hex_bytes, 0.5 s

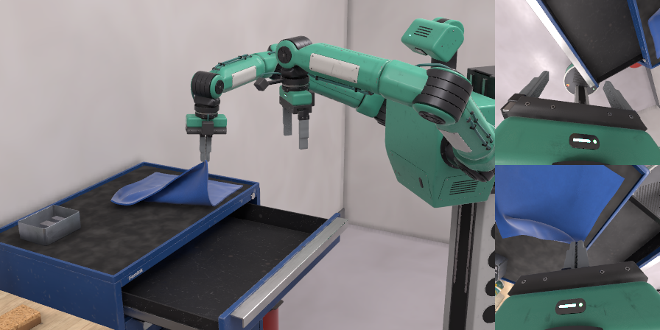R -137 600 1802, -8 100 -1, 98 8 18, 2. L 105 477 1568, 0 100 0, -25 0 97, 110. Camera 1702, -1 33 94, 100 3 0

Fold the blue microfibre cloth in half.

97999784A79A81EC63F60800800800800800800000
